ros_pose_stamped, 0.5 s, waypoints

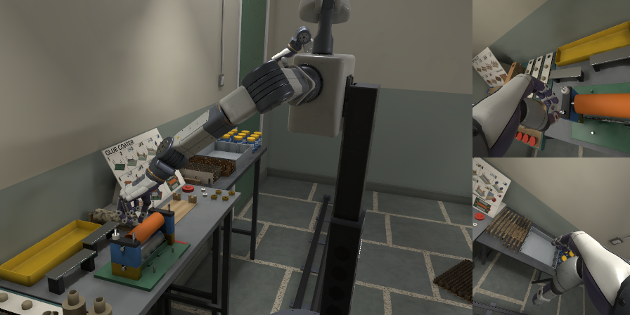R 340 -422 515, 0 0 -100, 100 0 0, 96, tips 15 -12 123, 21 106 124, 4 106 125, -13 107 122, -28 104 102. L 398 620 199, 1 1 -100, -80 -60 -2, 12, tips 15 -33 124, 24 -60 125, 6 -60 125, -11 -43 56, -22 -41 51. Base. Camera -241 1412 701, 37 -88 -30, -91 -40 4
right_pose: {position: {x: 0.3397, y: -0.4223, z: 0.5152}, orientation: {x: 0.707, y: 0.707, z: 0.000, w: 0.000}}
right_gripper: {position: 0.0960}
right_thumb: {thumb_x: 0.0150, thumb_y: -0.0120, thumb_z: 0.1231}
right_index: {index_x: 0.0211, index_y: 0.1057, index_z: 0.1242}
right_middle: {middle_x: 0.0040, middle_y: 0.1062, middle_z: 0.1253}
right_ring: {ring_x: -0.0125, ring_y: 0.1067, ring_z: 0.1216}
right_little: {little_x: -0.0281, little_y: 0.1044, little_z: 0.1022}
left_pose: {position: {x: 0.3984, y: 0.6202, z: 0.1992}, orientation: {x: -0.896, y: 0.445, z: -0.003, w: 0.007}}
left_gripper: {position: 0.0117}
left_thumb: {thumb_x: 0.0150, thumb_y: -0.0332, thumb_z: 0.1239}
left_index: {index_x: 0.0239, index_y: -0.0599, index_z: 0.1251}
left_middle: {middle_x: 0.0063, middle_y: -0.0599, middle_z: 0.1247}
left_ring: {ring_x: -0.0106, ring_y: -0.0427, ring_z: 0.0560}
left_little: {little_x: -0.0223, little_y: -0.0414, little_z: 0.0508}
base: {forward: 0.0000, left: 0.0000, turn_left: 0.000}

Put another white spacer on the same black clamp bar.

right_pose: {position: {x: 0.3402, y: -0.4225, z: 0.5153}, orientation: {x: 0.707, y: 0.707, z: 0.000, w: 0.000}}
left_pose: {position: {x: 0.3975, y: 0.6278, z: 0.1836}, orientation: {x: -0.896, y: 0.445, z: -0.002, w: 0.011}}
left_gripper: {position: 0.0000}
left_thumb: {thumb_x: 0.0149, thumb_y: -0.0402, thumb_z: 0.1217}
left_index: {index_x: 0.0231, index_y: -0.0569, index_z: 0.1242}
left_middle: {middle_x: 0.0062, middle_y: -0.0571, middle_z: 0.1240}
left_ring: {ring_x: -0.0108, ring_y: -0.0429, ring_z: 0.0558}
left_little: {little_x: -0.0220, little_y: -0.0413, little_z: 0.0507}
base: {forward: 0.0000, left: -0.0001, turn_left: 0.000}
